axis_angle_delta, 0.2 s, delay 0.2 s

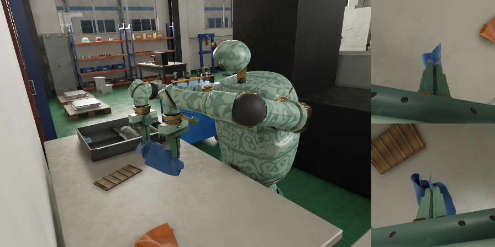R 513 -158 182, -1 0 -100, -100 -6 1, 3. L 476 30 181, 0 0 -100, 96 29 0, 4. Base. Camera 849 753 570, -48 -82 -32, -85 52 -7

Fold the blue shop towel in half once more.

right position: 1.0 -0.9 3.6; rotation: -0.01 -0.03 1.00 9.2; gripper: 0.0
left position: -1.6 0.2 3.6; rotation: 0.03 0.08 1.00 3.5; gripper: 0.3
base: 0.0 0.0 0.0
